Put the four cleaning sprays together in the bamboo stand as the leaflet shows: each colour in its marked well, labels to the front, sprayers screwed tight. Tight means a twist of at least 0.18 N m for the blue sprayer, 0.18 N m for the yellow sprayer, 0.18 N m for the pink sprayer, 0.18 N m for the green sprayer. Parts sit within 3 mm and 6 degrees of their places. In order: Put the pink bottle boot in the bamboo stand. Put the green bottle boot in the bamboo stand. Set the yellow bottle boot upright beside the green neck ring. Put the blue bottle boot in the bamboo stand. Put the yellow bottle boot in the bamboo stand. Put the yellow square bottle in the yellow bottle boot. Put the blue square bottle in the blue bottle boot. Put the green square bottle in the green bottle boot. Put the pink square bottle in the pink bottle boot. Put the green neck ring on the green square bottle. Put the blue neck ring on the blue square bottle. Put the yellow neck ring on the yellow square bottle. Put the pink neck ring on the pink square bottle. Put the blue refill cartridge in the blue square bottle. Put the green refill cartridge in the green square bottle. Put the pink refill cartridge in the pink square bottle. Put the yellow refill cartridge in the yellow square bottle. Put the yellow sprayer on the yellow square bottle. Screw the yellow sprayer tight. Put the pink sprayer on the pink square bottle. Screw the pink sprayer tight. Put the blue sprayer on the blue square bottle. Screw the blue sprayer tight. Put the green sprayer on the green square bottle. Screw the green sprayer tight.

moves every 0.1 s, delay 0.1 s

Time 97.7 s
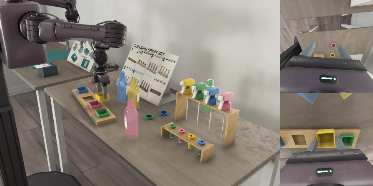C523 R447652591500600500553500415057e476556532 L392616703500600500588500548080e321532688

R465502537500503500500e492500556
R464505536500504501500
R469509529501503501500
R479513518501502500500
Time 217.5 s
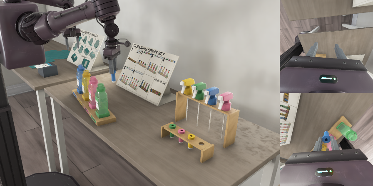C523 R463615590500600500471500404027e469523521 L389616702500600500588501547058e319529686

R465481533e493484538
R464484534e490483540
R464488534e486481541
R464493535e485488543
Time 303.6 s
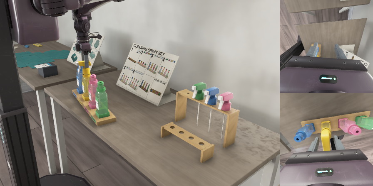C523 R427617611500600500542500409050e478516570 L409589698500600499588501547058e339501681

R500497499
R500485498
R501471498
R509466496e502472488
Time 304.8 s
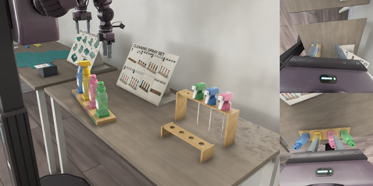C523 R461602604499600500548500413050e488501545 L409589698500600499588501547058e339501681

R549507488500496499500
R549506487500497499500
R550506487500497500500
R550507488500497500500
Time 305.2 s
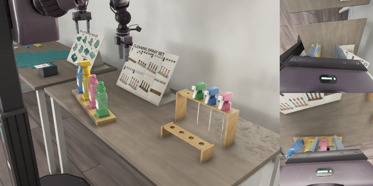C523 R486606599499600499554500416050e492504532 L409589698500600499588500547058e339501681

R548507488500497499500
R540505490500497499500
R530503492
R516502495500499500500
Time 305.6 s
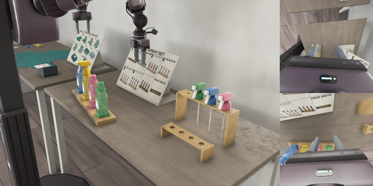C523 R504609595500600499557500418050e492505529 L409589698500600499588501547058e339501681

R504500498
hold
R499499499
hold
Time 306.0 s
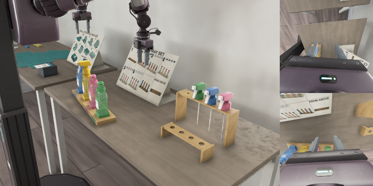C523 R505609595499600499558500418050e492506529 L409589698500600499588501547058e339501681

hold
B500498500
B500492500
B500483500
B500474500
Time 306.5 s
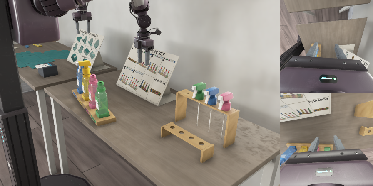C523 R507608593500600499558499418050e495506526 L410589696500600499588500547058e341501678

B500466500
B500459500
B500452500
B500447501
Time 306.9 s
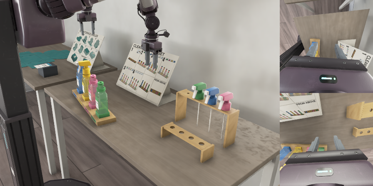C523 R517609580500600499557500418050e502506516 L421589684500600500588501547058e349501669

B500444501
B499441500
B499438500
B500437500
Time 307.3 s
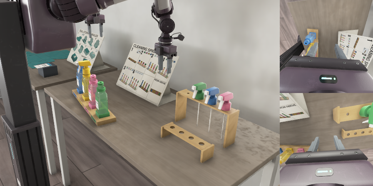C523 R535609558500600499558499418050e522506492 L438589661500600499588501547058e369501644

B500438500
B500440500
B500443500
B500448500
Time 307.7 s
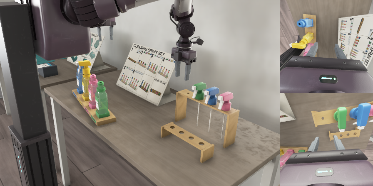C523 R551609539499600499558500418050e536506476 L454589642500600500588501547058e382501628

B499454500
B499460500
B500467501
B500475501
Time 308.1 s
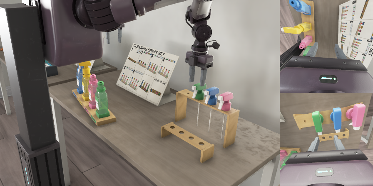C523 R563609523499600499558500418050e549506459 L466589626499600500588501548058e395501611

B500484500
B500493500
hold
hold
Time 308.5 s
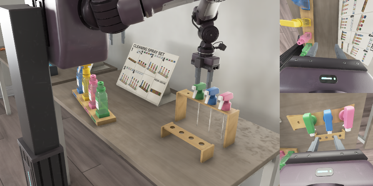C523 R567609519499600499558500418050e554506454 L470589622499600500588501548058e400501605

hold
hold
hold
hold
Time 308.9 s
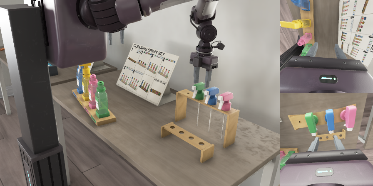C523 R566609519500600499558500418050e554506454 L469589622500600499588501548058e399501605

hold
hold
hold
R513500495500499500500e502508499
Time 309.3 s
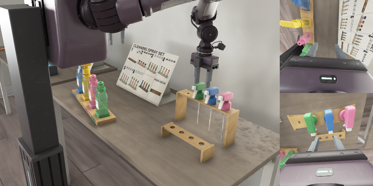C523 R567609519500600499558500418050e554506453 L470589622500600499588501548058e400501605

R528501489500498500500e503511496
R540502485501498500500
R545501484501497500500e502509501
R539501486500497500500e502512503
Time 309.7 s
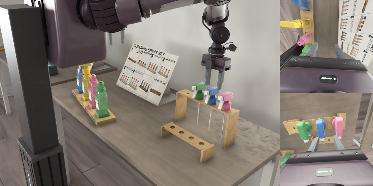C523 R583609514499600500561500421050e555510451 L470589622500600499588500548058e400501605

R528501489500498499500
R516500493
R507499496
R502499498
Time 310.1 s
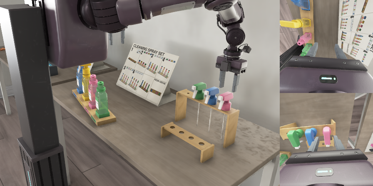C523 R592610511500600500562500422050e555512452 L470589622500600499588501548058e399501605

hold
hold
R500506499
R499514498
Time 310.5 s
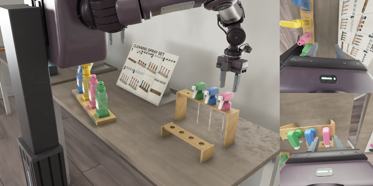C523 R592610511500600500562500422050e555512452 L469589622500600499588501548058e400501605

R499520498
R499522499e502519505
R499517499
R499508498501500500500
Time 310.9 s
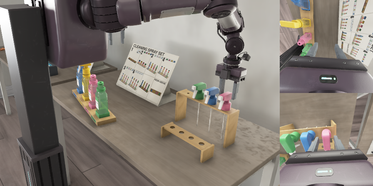C523 R592619511500600500562500422050e556517453 L469589622500600499588501548058e400501605

R499501499
hold
hold
hold
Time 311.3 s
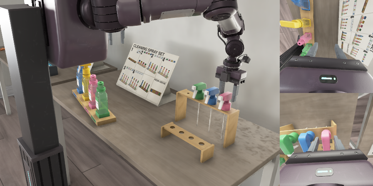C523 R592620511500600500562500422050e556519453 L469589622500600500588500548058e399501605

hold
R499500499500500500460
R499499499500500500460
R499499499500500500460
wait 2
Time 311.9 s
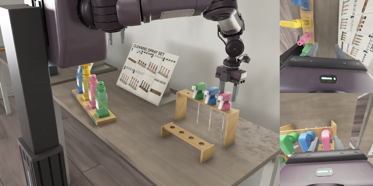C523 R592620511500600500562500422039e556519453 L469589622500600499588501548058e400501605

R499499499500500500461
hold
hold
R499490499
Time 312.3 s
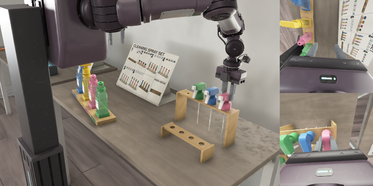C523 R592620511500600500562500422023e556519453 L469589622500600499588501548058e400501605

R499472499
R499454499
R499442498
R498437498
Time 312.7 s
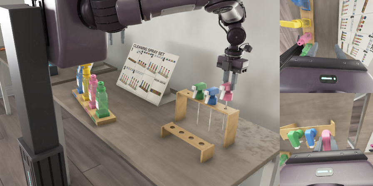C523 R592606511500600501562500422023e556513450 L470589622500600499588501548058e399501605

R498436499e491466504
R493444497499495500500e489463504
R484458494499488500500e489469497
R471476491500479500500e491479486
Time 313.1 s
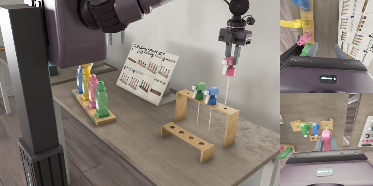C523 R590580510501600500567500426023e552499448 L470589622500600499588501548058e400501605

R459489488500469500500e493488479
R453496489500464500500e495493479
R451501492500463501500e496496484
R450504496500463501500e497497491
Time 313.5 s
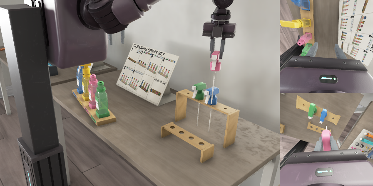C523 R569576506501600500596499472023e548491435 L469589622500600500588500548058e400501605

R450505500500463501500
R451505504500463500500
R451505508500463500500
R451505512500463501500
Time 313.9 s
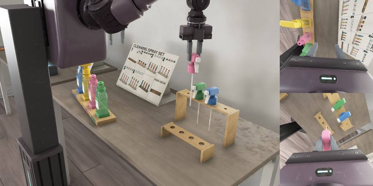C523 R551578507501600500598499522023e547490434 L470589622500600499588501548058e400501605

R452505515500463501500e498490525
R454504518500463500500
R456504521500463500500
R458505525500464501500
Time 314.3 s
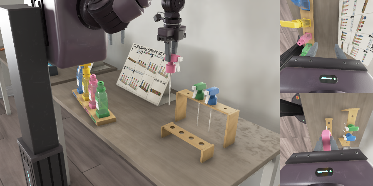C523 R530580514501600500570499572023e546486444 L469589622500600500588501548058e400501605

R460504528500464501500
R465504526501467500500
R472503522501473500500
R482502514500482501500
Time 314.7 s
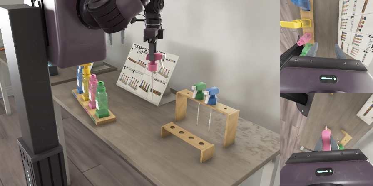C523 R513582527500600500524500597023e542483462 L469589622500600499588501548058e400501605

R492500504500492501500
R499499499
hold
hold
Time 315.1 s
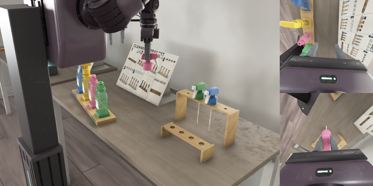C523 R510583529499600500513500599023e541483467 L469589622500600500588501548058e400501605

hold
hold
B500505500
B500513500
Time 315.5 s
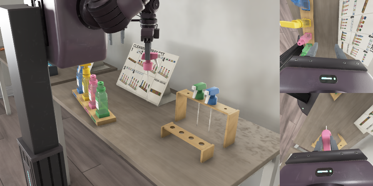C523 R510583529500600500513500599023e541483467 L469589622500600499588501548058e400501605

B500523500
B500532500
R496499503500500499500 B500539500
B500545500
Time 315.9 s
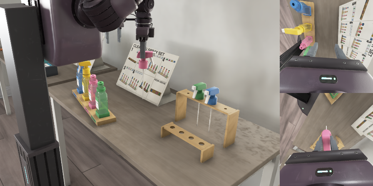C523 R503583537499600500513500599023e535483474 L463589630499600500588501548058e394501612

B500550500
B500553499
B500553499
B500553500
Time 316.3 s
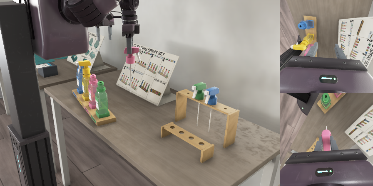C523 R488583556500600500513500599023e521483491 L448589649500600499588501548058e380501629

B500551500
B500547500
B500541500
B500535500
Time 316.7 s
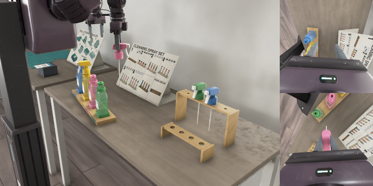C523 R473583575500600500513500599023e504483512 L432589668500600499588500548058e363501650

B500527500
B500518500
B500509500
hold
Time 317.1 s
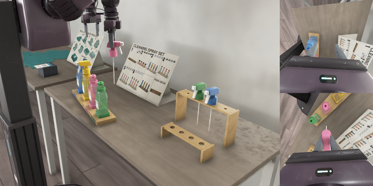C523 R468583582500600500513500599023e498483518 L427589675500600499588500548058e358501657

hold
hold
hold
hold
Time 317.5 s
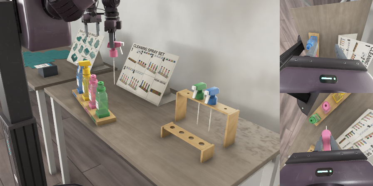C523 R468583581500600500513500599023e498483519 L428589673500600500588501547058e358501657

R497484504500497500500
R496470507500494500500 L500499498
R494469510500490500500
R489474514500486500500
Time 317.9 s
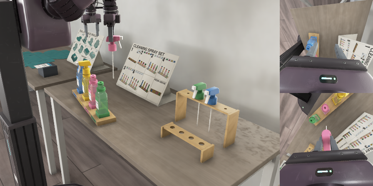C523 R466573585500600500504500600023e495478519 L427589674500600499588501548058e358501657

R479484515500481500500
R469494511500477500500
R461498501500472500500
R458500490500470500500
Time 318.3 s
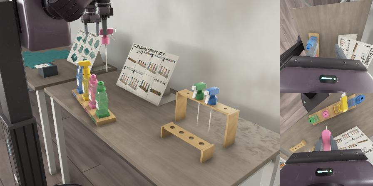C523 R454569589500600500469500595023e488474526 L428589674500600499588501547058e358501657

R463501487500475500500
R472502490500481500500
R484503495500488500500
R492502498500494501500
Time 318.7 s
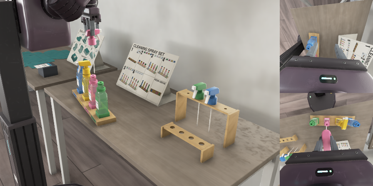C523 R441570586501600500442501582023e484473529 L427589674500600500588500547058e358501657

hold
R499500499
hold
hold
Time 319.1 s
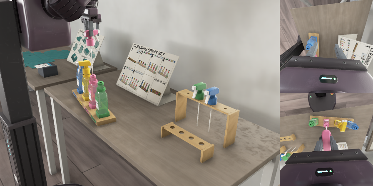C523 R440570586500600500440500580023e484473530 L428589674500600499588501547058e358501657

hold
hold
hold
R501499498
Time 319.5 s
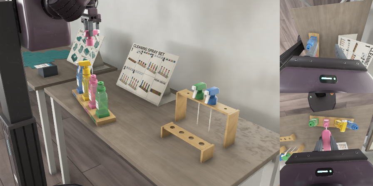C523 R440570586500600500440500580023e484473530 L427589674500600499588500548058e358501657

hold
hold
hold
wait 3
R500500498
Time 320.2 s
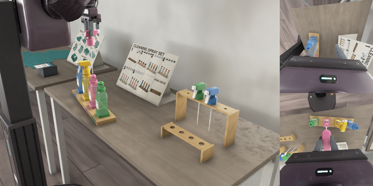C523 R440570586500600500440500580023e484473530 L427589674500600499588501547058e358501657

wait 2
R500500498
R501502498501500500500
R501506497
R500513498e501504505
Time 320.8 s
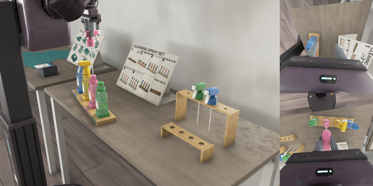C523 R441572586500600500440500580023e485473530 L427589674500600499588501547058e358501657

R499526499e501509513
R499538498500499500500e503516520
R500542498e504520522
R500543499e503521522
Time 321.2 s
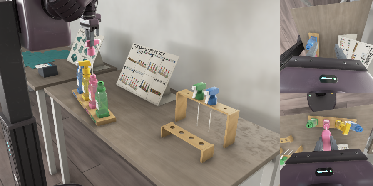C523 R440585586500600500439500580023e485477535 L427589674500600499588500547058e358501657

R500543499501499500500
R500541498
R499532497
R499523498
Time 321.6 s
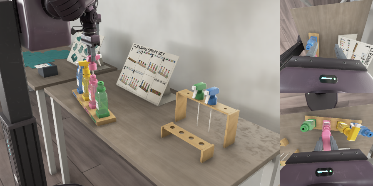C523 R441604586500600500439500579023e485487545 L428589674500600499588501547058e358501657

R500514499
R500507498
R500502498
hold
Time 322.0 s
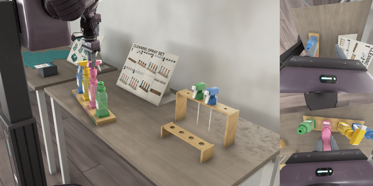C523 R441609586500600501439499579023e485492548 L427589674500600499588501548058e358501657

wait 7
R499500499
R499501499
R499503499
R499505498
